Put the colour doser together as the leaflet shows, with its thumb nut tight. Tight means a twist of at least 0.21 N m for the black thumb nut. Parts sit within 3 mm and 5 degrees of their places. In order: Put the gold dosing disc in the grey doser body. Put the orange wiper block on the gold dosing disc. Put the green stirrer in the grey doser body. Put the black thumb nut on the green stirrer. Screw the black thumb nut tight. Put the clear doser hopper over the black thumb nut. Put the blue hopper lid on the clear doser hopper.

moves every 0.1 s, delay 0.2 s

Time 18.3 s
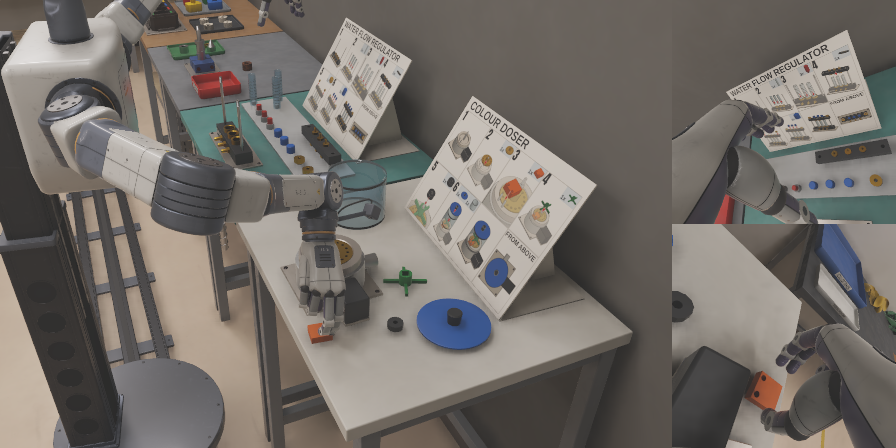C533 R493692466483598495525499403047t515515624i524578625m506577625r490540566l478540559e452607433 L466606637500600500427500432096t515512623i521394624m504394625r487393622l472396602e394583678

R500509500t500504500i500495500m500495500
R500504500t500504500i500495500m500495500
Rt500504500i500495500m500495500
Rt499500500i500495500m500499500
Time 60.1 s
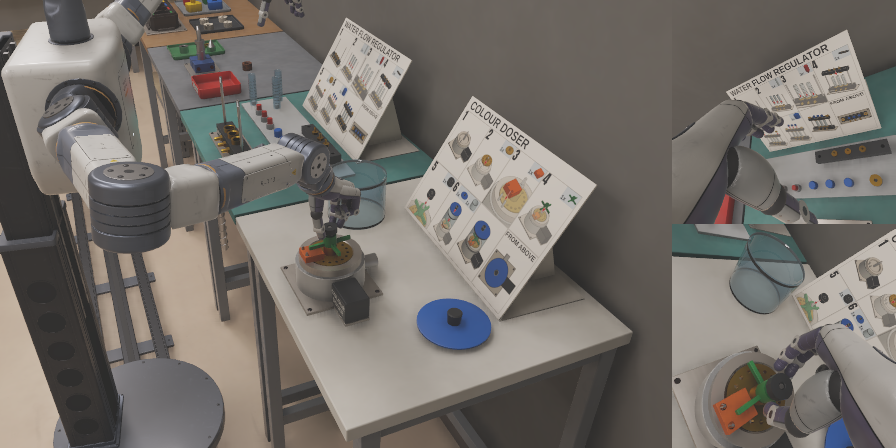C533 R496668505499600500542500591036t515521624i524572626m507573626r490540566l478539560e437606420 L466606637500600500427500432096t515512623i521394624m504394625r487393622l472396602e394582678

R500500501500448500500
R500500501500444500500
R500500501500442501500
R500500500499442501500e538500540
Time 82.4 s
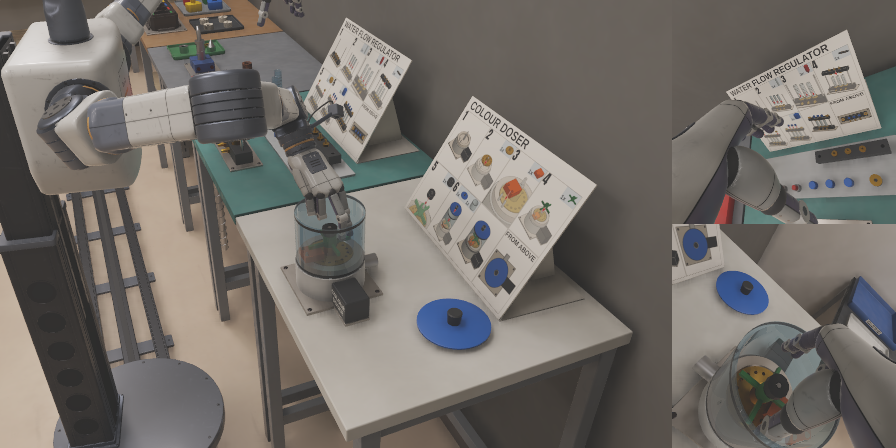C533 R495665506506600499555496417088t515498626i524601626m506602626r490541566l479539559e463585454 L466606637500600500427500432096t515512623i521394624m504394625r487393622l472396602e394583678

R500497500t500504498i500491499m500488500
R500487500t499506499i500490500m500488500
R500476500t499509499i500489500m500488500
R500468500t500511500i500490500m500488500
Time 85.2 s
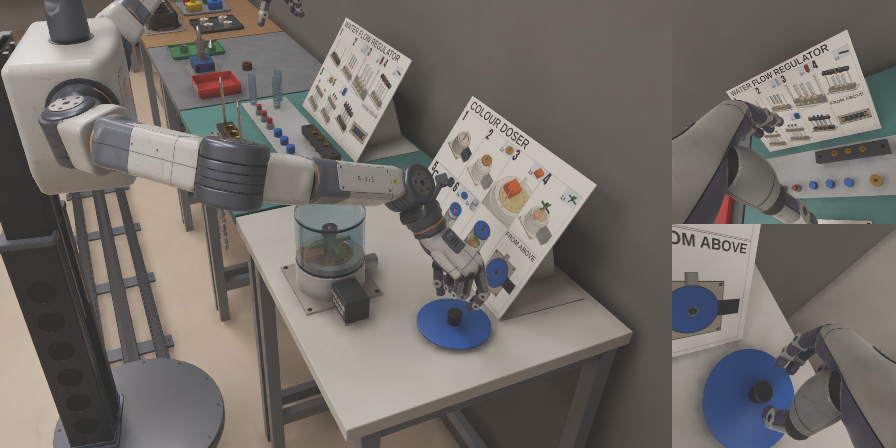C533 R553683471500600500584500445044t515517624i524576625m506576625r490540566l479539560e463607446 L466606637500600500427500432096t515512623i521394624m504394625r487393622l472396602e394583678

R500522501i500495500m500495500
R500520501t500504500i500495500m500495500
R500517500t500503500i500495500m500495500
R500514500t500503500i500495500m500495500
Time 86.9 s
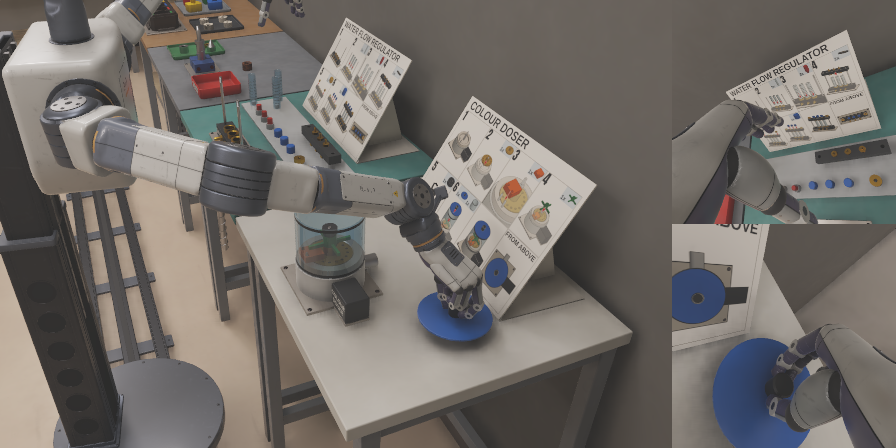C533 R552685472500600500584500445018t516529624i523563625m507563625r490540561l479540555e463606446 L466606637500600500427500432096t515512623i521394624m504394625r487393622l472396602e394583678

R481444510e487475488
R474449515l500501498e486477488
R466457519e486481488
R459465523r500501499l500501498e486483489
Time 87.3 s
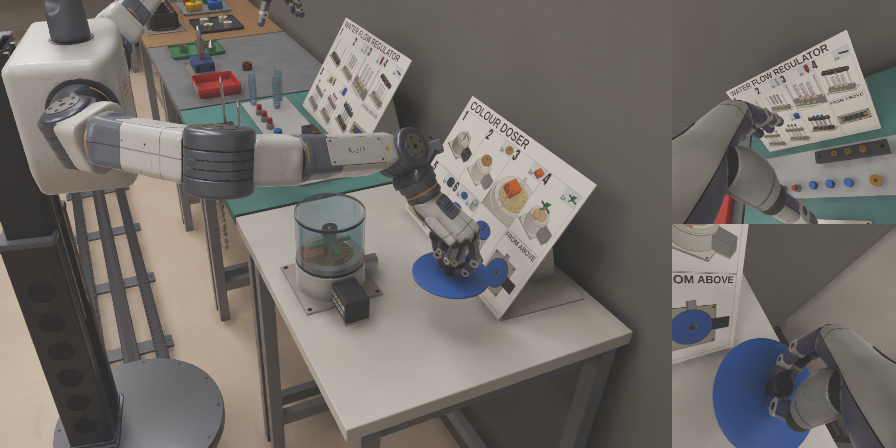C533 R548665474500600500584500445018t516529624i523563625m507563625r490540558l478541553e459599442 L466606637500600500427500432096t515512623i521394624m504394625r487393622l472396602e394583678

R454476526
R450486528
R448494529r500501499
R447498529
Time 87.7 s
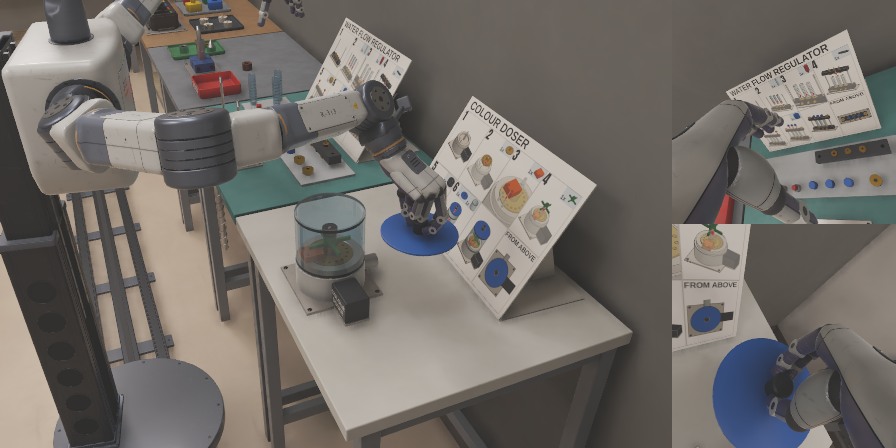C533 R530649485501600500584499445018t516529624i523563625m507563625r490541557l478542551e452592436 L466606637500600500427500432096t515512623i521394624m504394625r487393622l472396602e394583678

R448500530e499492502
R448500530e501490504
R452501527e504491508
R462500522e505493508
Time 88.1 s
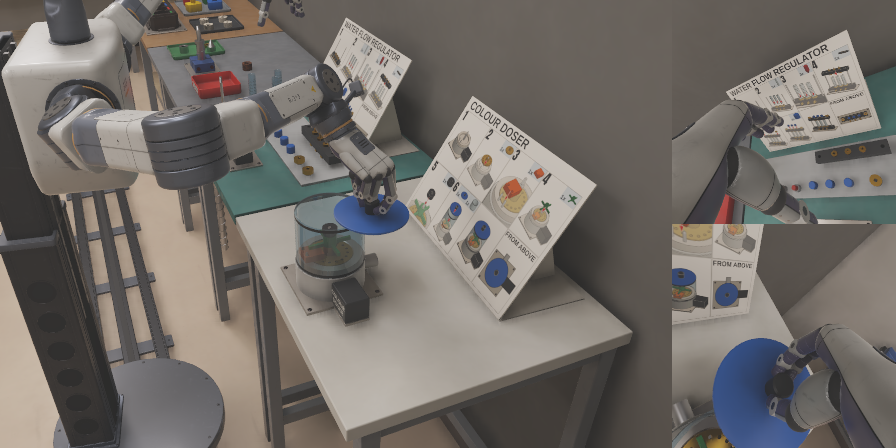C533 R512648495501600500584499445018t516530624i523563625m507563625r490542556l478542550e451590436 L466606637500600500427500432096t515512623i521394624m504394625r487393622l472396602e394583678

R475501514e504495507
R489501507
R497501502
hold
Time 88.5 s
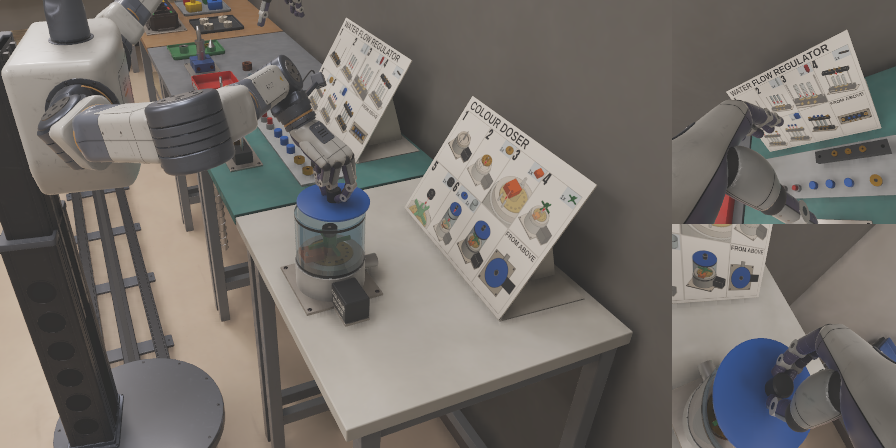C533 R497648504501600500584499445018t516530624i523563625m507563625r490542556l478542550e453587439 L466606637500600500427500432096t515512623i521394624m504394625r487393622l472396602e394583678

hold
R499506501501500499500
R499512501501500498500
R499514500
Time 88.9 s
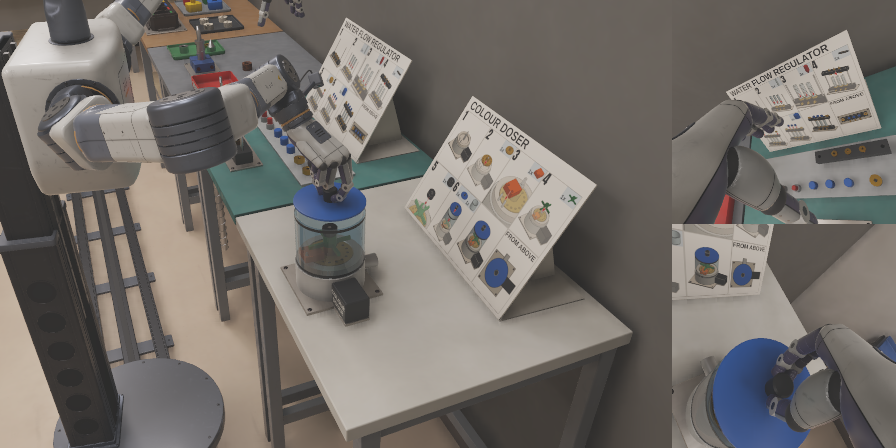C533 R496649505500600500584500445018t516530624i523563625m507563625r490542556l478542550e453587439 L466606637500600500427500432096t515512623i521394624m504394625r487393622l472396602e394583678

R500511500
R500507500
hold
hold
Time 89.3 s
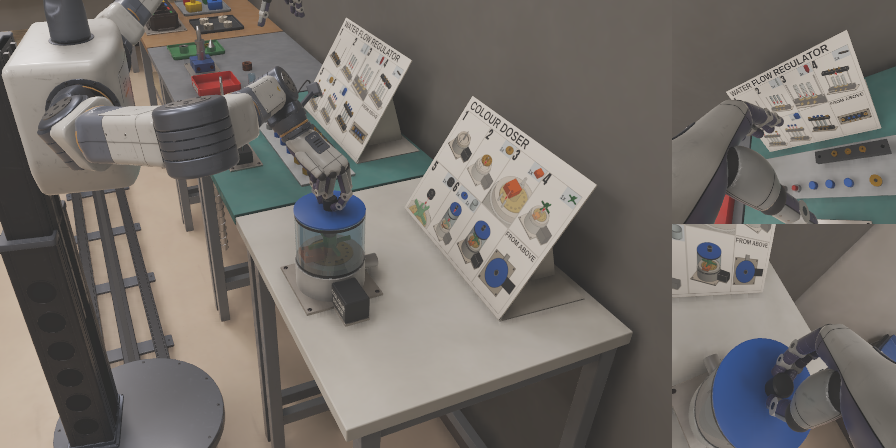C533 R496654505502600501584499445018t516529624i523563625m507563625r490542556l478542550e454589439 L466606637500600500427500432096t515512623i521394624m504394625r487393622l472396602e394583678

Rt501510497i499494498m499495498
R500500500t500499500i500499500m500499500
R500499500t500498500i500502500m500502500
R500496500t500496500i500504500m501504500
R500484500t500491500i500512500m500511500r500499502l500499501
R499471498t500478500i500524500m500523500r500498506l501498505
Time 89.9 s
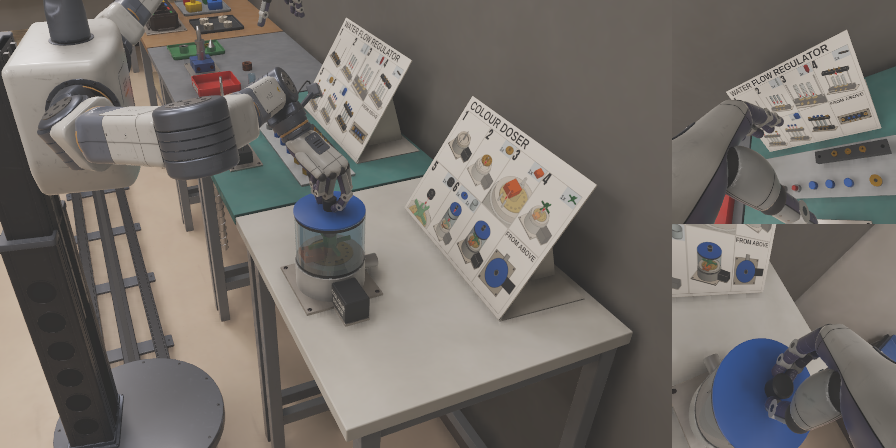C533 R496653505502600501584499445024t515526624i524565626m507565625r490542556l478542550e454589439 L466606637500600500427500432096t515512623i521394624m504394625r487393622l472396602e394583678

R495462491t500470500i500531500m500528501r500499505l500498504e485487489
R491460483t500473499i500526499m500531499l501498506e479489482
R486466473t500481498m500520499r500500502e473498474
R483475466i500508498r500500502l501500504e469507469
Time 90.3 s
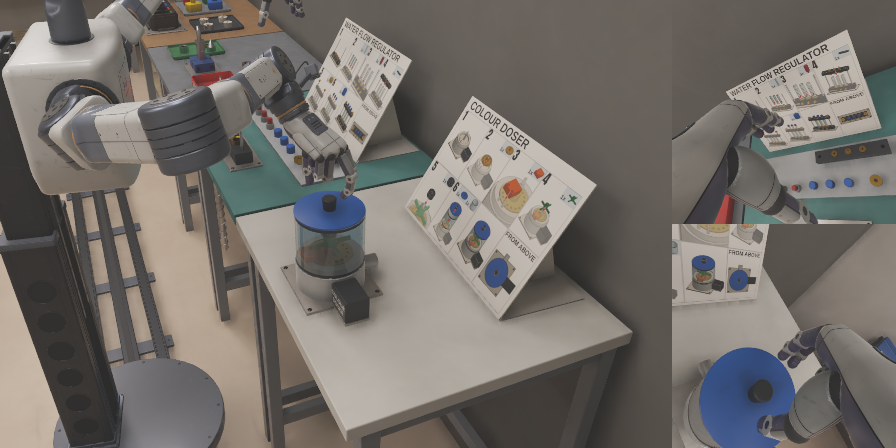C533 R494640502502600501584499445084t515497625i524597626m507596626r490541561l478540555e449585435 L466606637500600500427500432096t515512623i521394624m504394625r487393622l472396602e394583678

R483483465500500500500i500505499r500500502l500500502
R486487472r500500502
R492493484r500500502l500500501
Rr500500502
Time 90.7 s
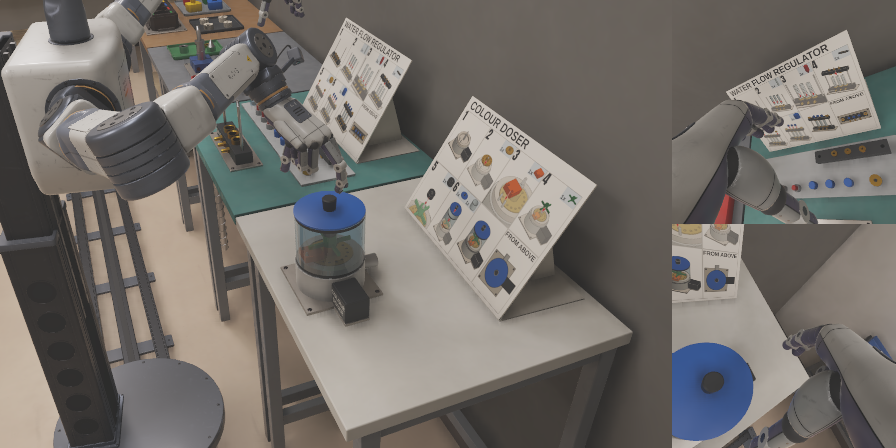C533 R488632490502600501584499445096t515488623i524606624m507606625r490541563l479539559e439588426 L466606637500600500427500432096t515512623i521394624m504394625r487393622l472396602e394583678

hold
hold
hold
hold
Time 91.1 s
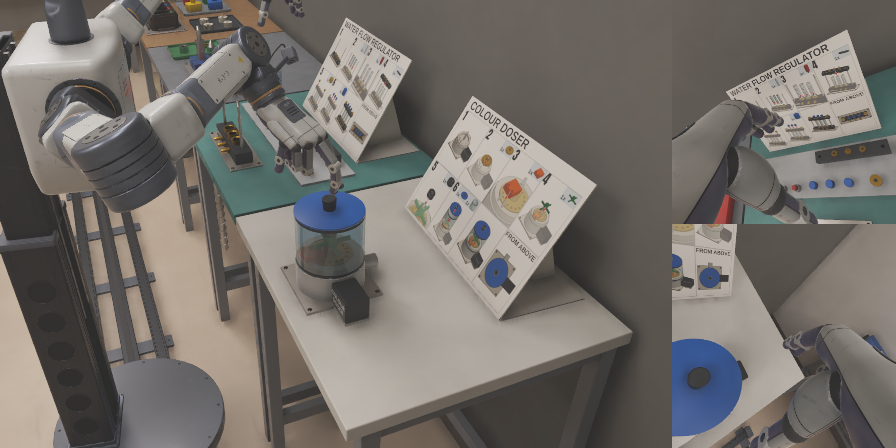C533 R487631488502600501584499445096t515488623i524606624m507606625r490541565l479539560e435590423 L466606637500600500427500432096t515512623i521394624m504394625r487393622l472396602e394583678

hold
R500500500
hold
hold
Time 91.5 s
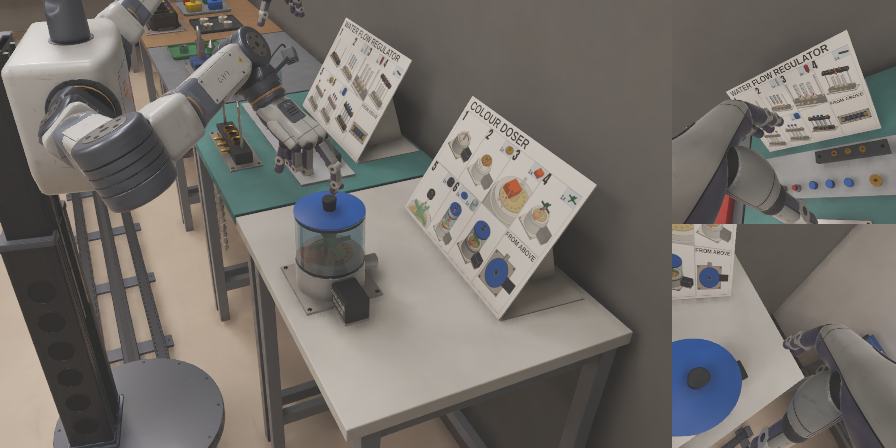C533 R487631487502600501584499445096t515488623i524606624m507606625r490541566l479539560e435590423 L466606637500600500427500432096t515512623i521394624m504394625r487393622l472396602e394583678

hold
hold
hold
hold
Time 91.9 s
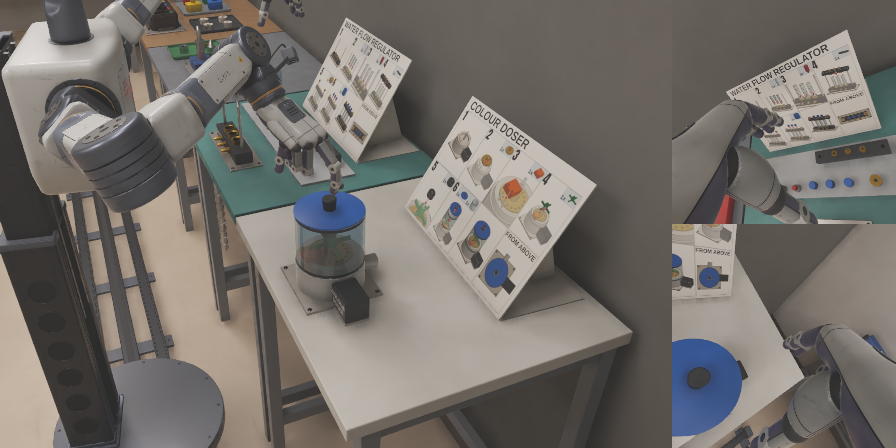C533 R487631487502600501584499445096t515488623i524606624m507606625r490541566l479539560e435590423 L466606637500600500427500432096t515512623i521394624m504394625r487393622l472396602e394583678

hold
hold
hold
hold
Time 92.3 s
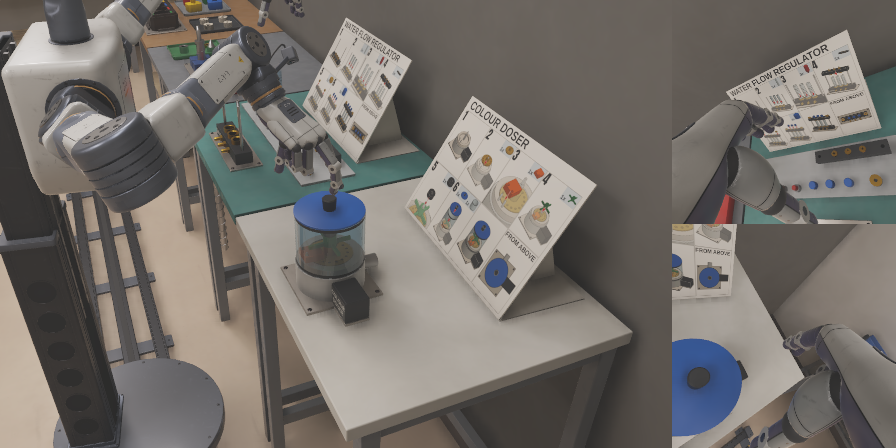C533 R487631487502600501584499445096t515488623i524606624m507606625r490541566l479539560e435590423 L466606637500600500427500432096t515512623i521394624m504394625r487393622l472396602e394583678

done
